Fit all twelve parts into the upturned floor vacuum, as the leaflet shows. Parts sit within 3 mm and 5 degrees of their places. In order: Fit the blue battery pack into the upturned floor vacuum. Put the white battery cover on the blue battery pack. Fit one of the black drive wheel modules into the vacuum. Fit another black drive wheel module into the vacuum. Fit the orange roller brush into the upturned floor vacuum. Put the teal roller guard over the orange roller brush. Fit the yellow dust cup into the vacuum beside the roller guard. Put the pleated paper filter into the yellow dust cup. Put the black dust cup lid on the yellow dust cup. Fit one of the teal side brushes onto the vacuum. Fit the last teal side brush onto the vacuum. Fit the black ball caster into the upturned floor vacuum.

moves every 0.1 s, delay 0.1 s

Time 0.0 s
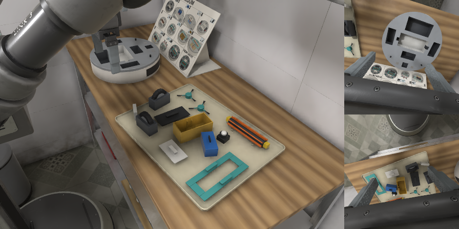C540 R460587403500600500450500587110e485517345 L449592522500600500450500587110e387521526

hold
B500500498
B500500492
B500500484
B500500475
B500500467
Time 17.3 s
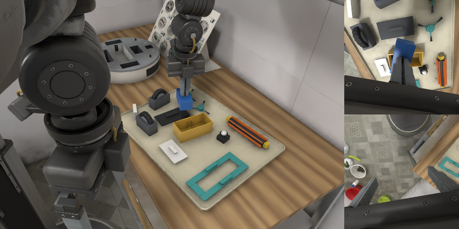C540 R476587304500600500516500599110e483501247 L510632433500600499599500516003e496529483

L475498554500495500500e445504546
L474499555500495500500
L474499555500495500500
L474499556501496500500
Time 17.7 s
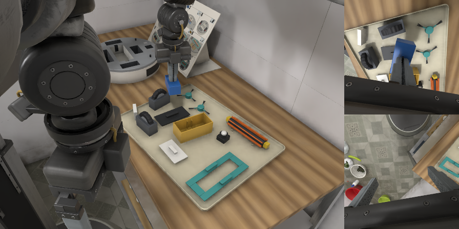C540 R476587304500600500516500599110e483501246 L500632454500600499598500522003e476530500

L474499556501496500500
L474499557500496500500
L475499557500496500500e439501518
L475499557500496500500
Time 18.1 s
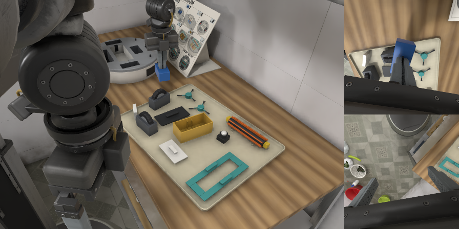C540 R476587304500600500516500599110e483501246 L491632475500600499596500527003e453530511

L475499555501496500500
L474498556501495500500e452502506
L474499555500495500500
L474499556500495500500e460504501
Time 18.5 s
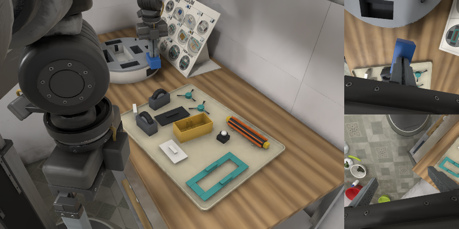C540 R476587304500600500516500599110e483501246 L481632497500600499595500532003e432530515

L474498555500496500500
L474499556501496500500
L475500555501496500500
L477500552501496500500e488500499
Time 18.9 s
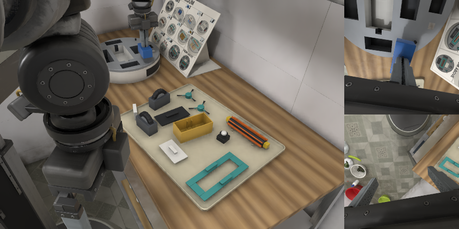C540 R476587304500600500516500599110e482501246 L471631518500600499593500538003e419530515

L478500548501496500500
L481503541500497500500
L484507533500497500500
L490512523
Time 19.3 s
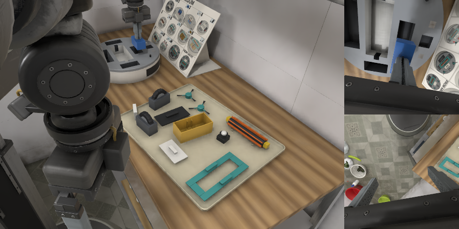C540 R476587304500600500516500599110e483501246 L463632537500600499591500542003e416530515

L494517514
L497516506
L499511502
L499505499
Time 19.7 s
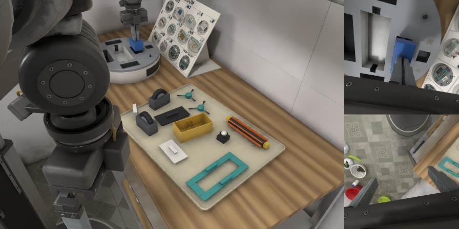C540 R476587304500600500516500599110e483501246 L460638544500600499590500544003e419531515

hold
hold
hold
hold
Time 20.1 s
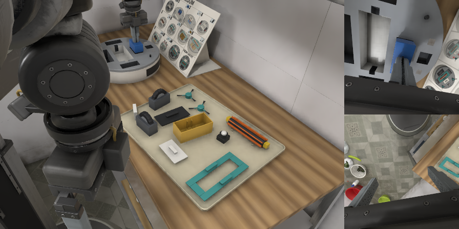C540 R476587304500600500516500599110e483501246 L459640544501600499590500544003e420531515

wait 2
L500500499
hold
L500502499
L500503500
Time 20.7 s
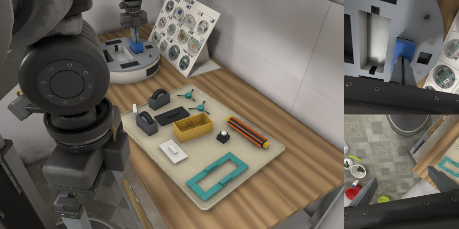C540 R476587304500600500516500599110e483501246 L459640544501600499590500544003e420531515

L500504500
L500504499
L500504499
L500503499
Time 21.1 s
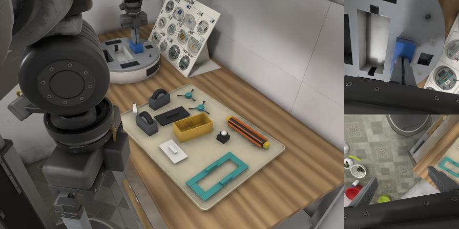C540 R476587304500600500516500599110e483501246 L459642544500600499590500544003e421532515

hold
L500500499
hold
hold
L500502500
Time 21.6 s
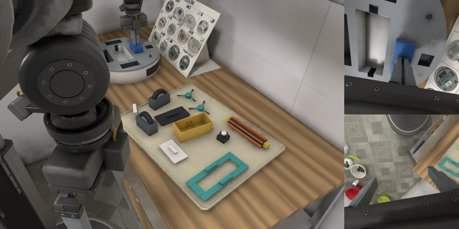C540 R476587304500600500516500599110e483501246 L459643544500600499590500544003e422532515

L500506500
L500511500
L500515500e517499500
L500516500
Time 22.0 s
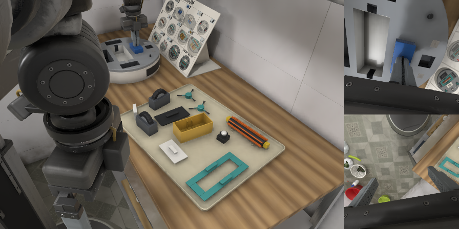C540 R476587304500600500516500599110e483501246 L459645544501600499590500544003e423533515

L501514500
L501511500
L500508500
L500506500
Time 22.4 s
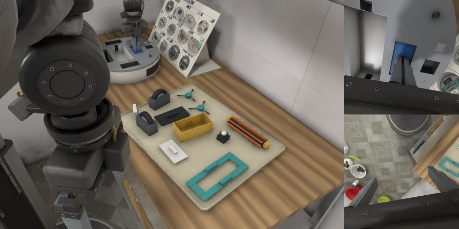C540 R476587304500600500516500599110e483501246 L460651544500600499590500544003e430533515

L500505500
L500504500
L500505500
hold
